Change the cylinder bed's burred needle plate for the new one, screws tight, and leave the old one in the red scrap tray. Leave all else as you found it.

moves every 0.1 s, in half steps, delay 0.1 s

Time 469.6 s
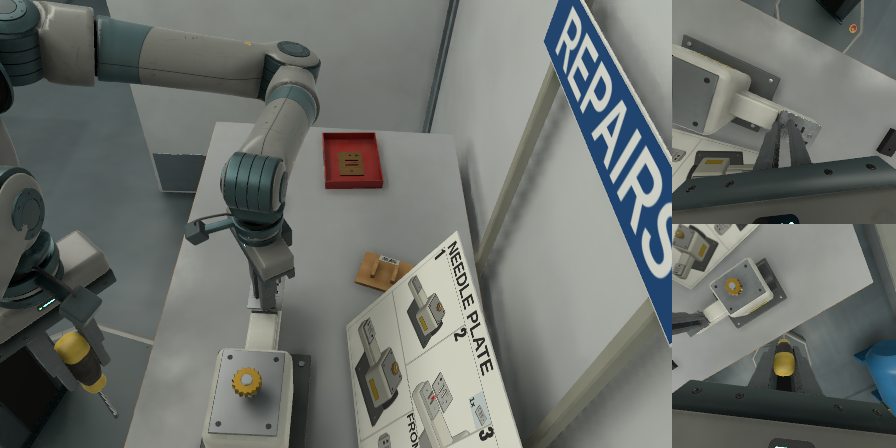C549 R434648329500600500433500425029e418596248 L479689380499600500443499582015e485637463

L497500501500374500500
L497500501500374500500
L497498501500374500500
L497498501500390500500
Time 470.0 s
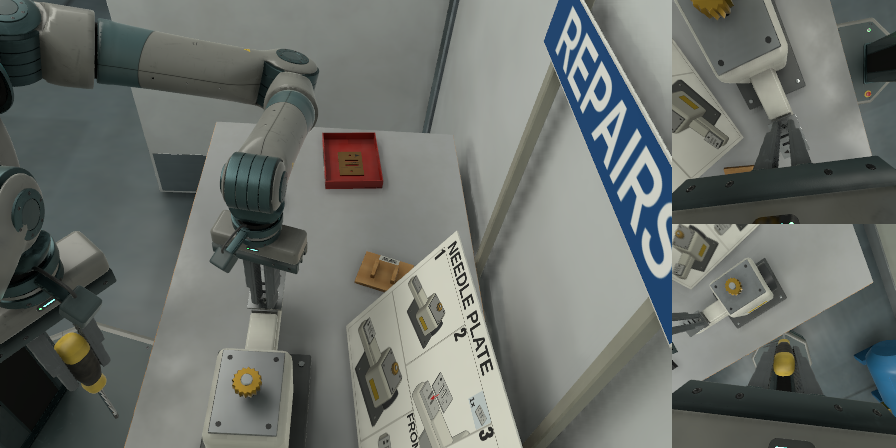C549 R434648329500600500433500425029e418596248 L479689380500600500405500531015e484641463

L499498502500428500500
L500498500
hold
L497498501
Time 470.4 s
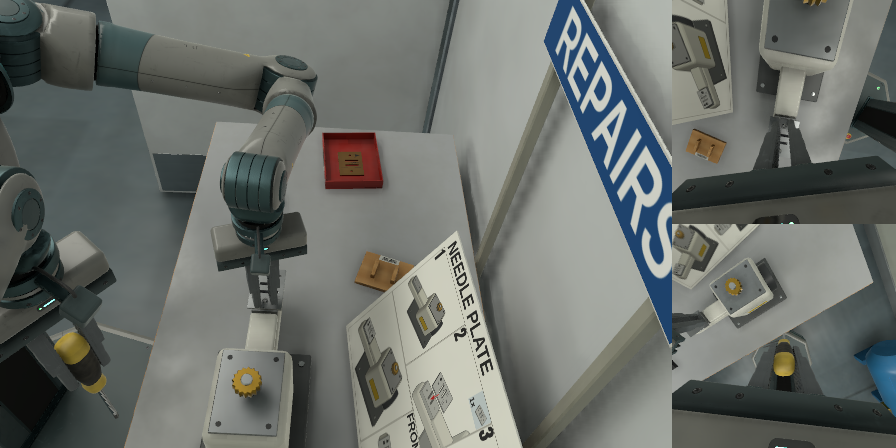C549 R434648329500600500433500425029e418596248 L480689380499600500404499472015e484643462

hold
hold
hold
L497498501500500500494
hold
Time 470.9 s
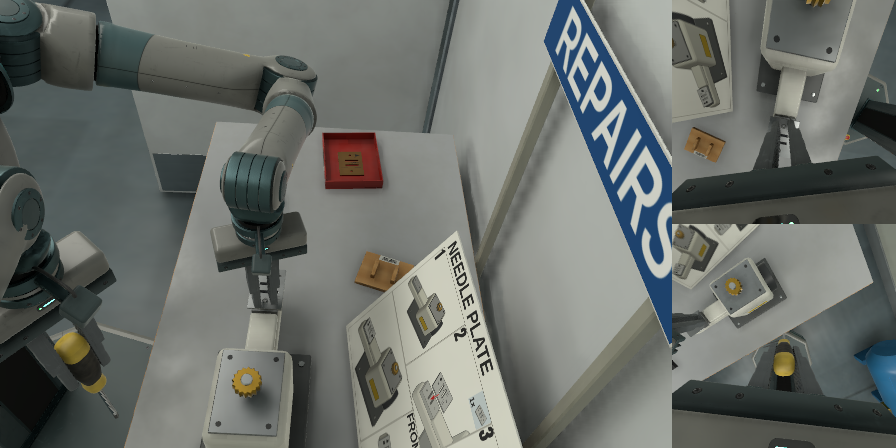C549 R434648329500600500433500425029e418596248 L479689380499600500404499472015e484643462

L497498501500500500497
hold
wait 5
L497498501500512500500
L497498501500544500500
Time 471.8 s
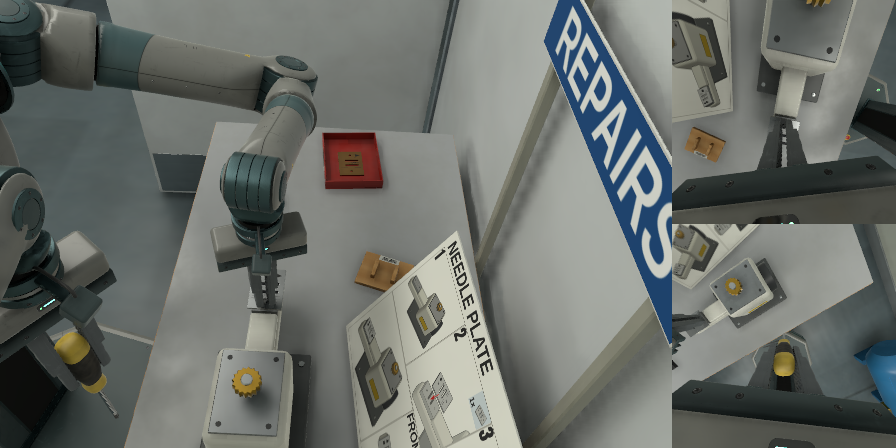C549 R434648329500600500433500425029e418596248 L479689380500600500404500472008e484643462

L497498501500574500500
L497498501500592500500
L499498502500598500500
L500498500500600500500
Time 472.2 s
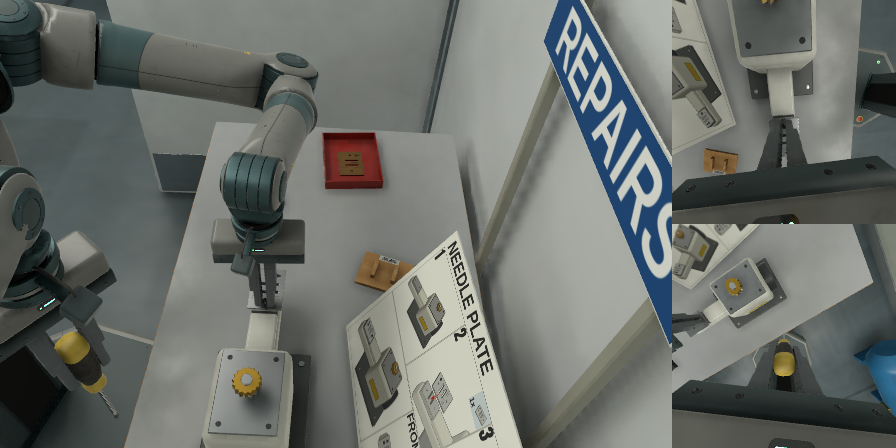C549 R434648329500600500433500425029e418596248 L479689380500600500400500506008e484641462

L500498500500600500500
L500498500500600500500
L499498502500600500500
L499498502500600500500
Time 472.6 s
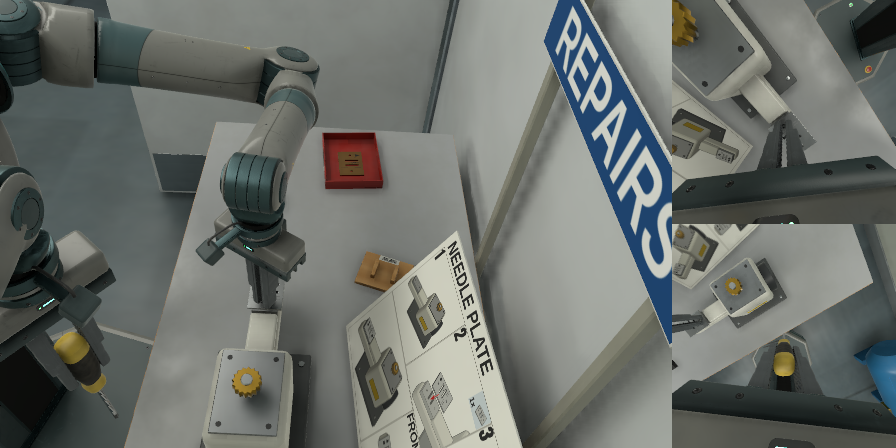C549 R434648329500600500433500425029e418596248 L479689380500600501421499561008e485639463

L497498501500600500500
L497498501500600500500
L497498501500600500500
L498498499498600499500
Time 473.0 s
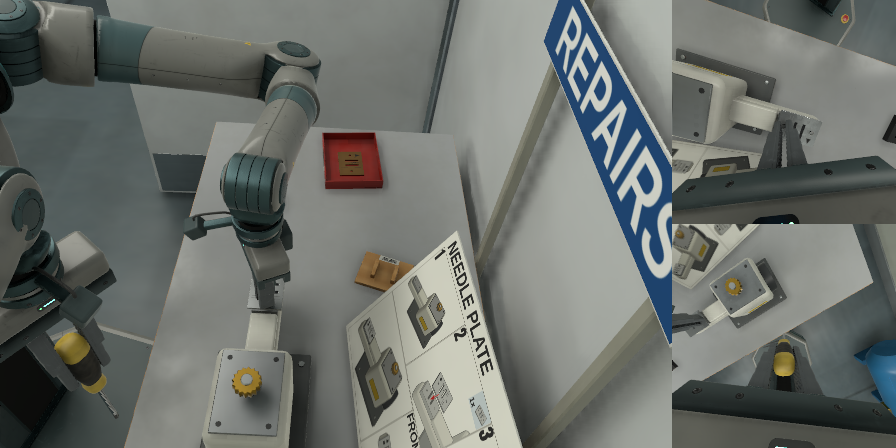C549 R434648329500600500433500425029e418596248 L479689380500600501469499595008e486636463

L498498499498600499500
L500498500500600500500
L499498502500600500500
L499498502500600500500
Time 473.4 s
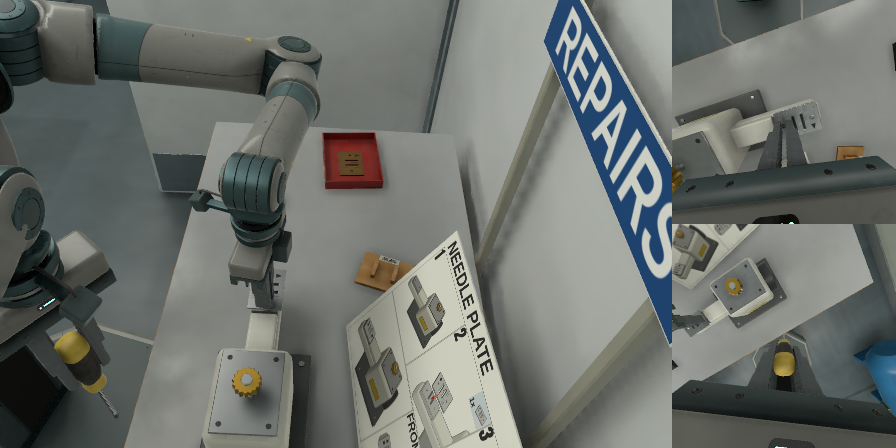C549 R434648329500600500433500425029e418596248 L479689380500600501529499596008e486634463

L499498502500600500500
L498498499500600500500
L498498499500600500500
L498498499500586500500
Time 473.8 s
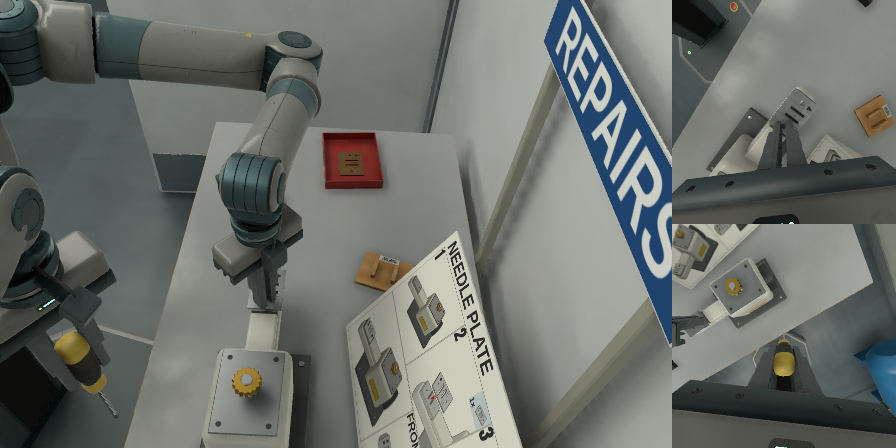C549 R434648329500600500433500425029e418596248 L479689380501600501573499569008e486632464

L498498499500556500500
hold
hold
hold
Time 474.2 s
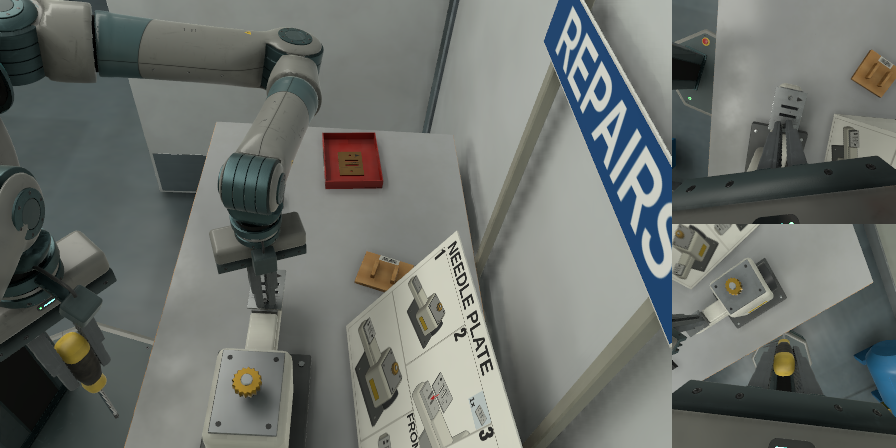C549 R434648329500600500433500425029e418596248 L479689380501600501596499529008e487631463

hold
L497498501500500500507
hold
hold
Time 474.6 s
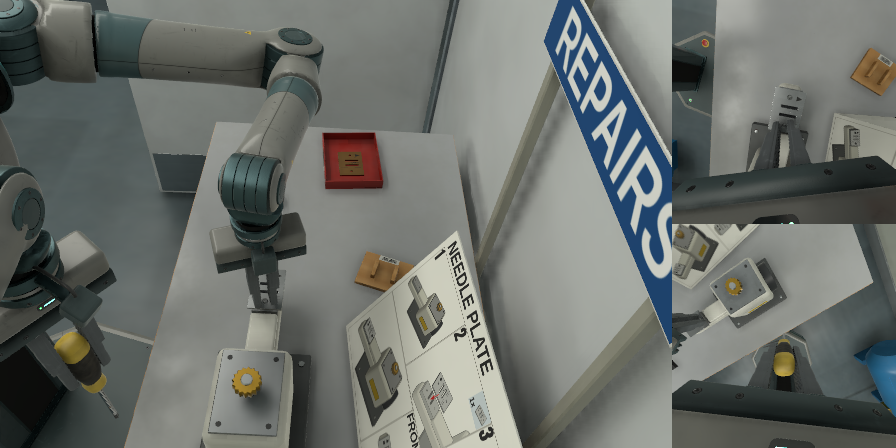C549 R434648329500600500433500425029e418596248 L479689380501600501596499528015e487631463

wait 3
L499498502500498500500
L499498502500466500500
L499498502500426500500
L499498502500394500500
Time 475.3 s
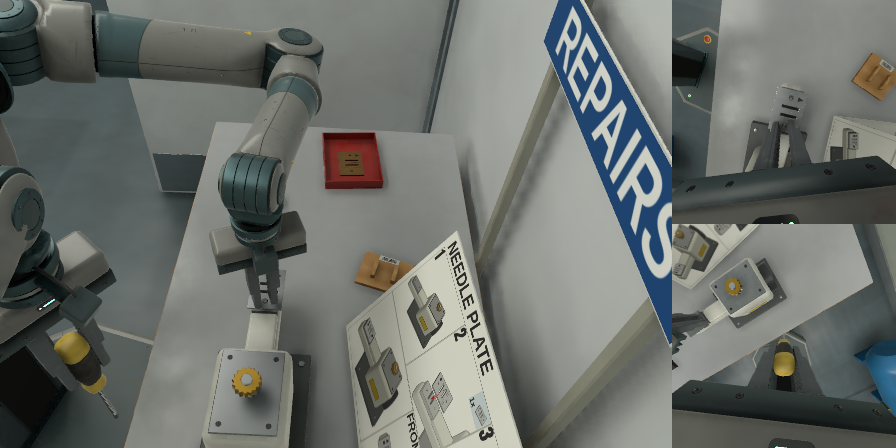C549 R434648329500600500433500425029e418596248 L479689380500600501593499538015e487631463

L497498501500380500500
L497500501500376500500
L497500501500374500500
L497498501501374498500
